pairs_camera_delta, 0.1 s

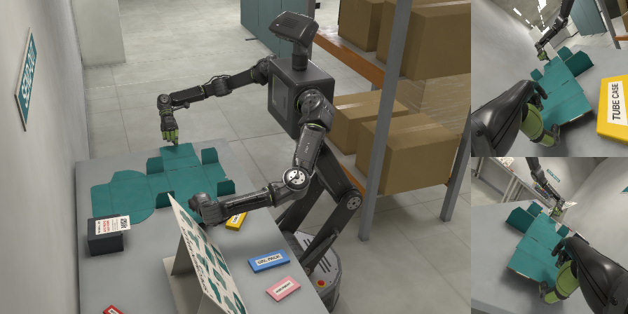R -270 -51 2128, 13 98 17, 23 14 -96, 39, tips 16 9 112, 15 81 112, 6 43 75, -10 41 66, -21 39 59. L -116 204 1711, -11 58 81, 32 79 -52, 39, tips 15 -8 112, 15 -81 112, 6 -44 74, -10 -40 66, -21 -39 59. Base. Camera 1119, -1 -85 -53

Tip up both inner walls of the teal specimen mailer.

R: position x=+9 y=-5 z=-34 rotation rx=+0.7 ry=-0.5 rz=-0.2 grip=-11 thumb thumb_x=-1 thumb_y=+10 thumb_z=-3 index index_x=+0 index_y=+0 index_z=-1 middle middle_x=+0 middle_y=+0 middle_z=-1 ring ring_x=+0 ring_y=+0 ring_z=-1 little little_x=+0 little_y=+0 little_z=+0 | L: position x=-7 y=-33 z=+11 rotation rx=-0.3 ry=+0.6 rz=-0.1 grip=-11 thumb thumb_x=-1 thumb_y=-11 thumb_z=-4 middle middle_x=+0 middle_y=+0 middle_z=+0 ring ring_x=+0 ring_y=+0 ring_z=-1 little little_x=+0 little_y=+0 little_z=+0 | base forward=+0 left=+0 turn_left=+0.0
